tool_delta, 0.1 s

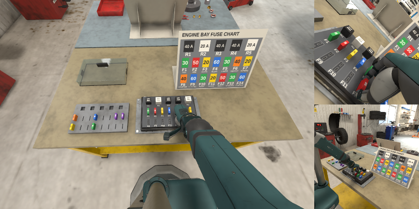R 95 546 209, 2 100 1, -7 -1 100, 13, tips 16 27 124, 15 67 125, 6 45 62. Base. Head 88 62. Camera 613, 0 88 47, 100 0 0

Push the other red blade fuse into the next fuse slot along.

R500499499501500500504t500496500i500503500m500500500 B500500500
